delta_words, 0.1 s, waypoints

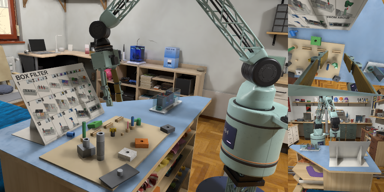R -130 348 1066, 23 97 -11, 48 -2 88, 72. Base. Camera 465, 2 29 96, 100 -6 0

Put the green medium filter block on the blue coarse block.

R left 60 down 10 near 52 tipnear 2 tipright 1 B500500500
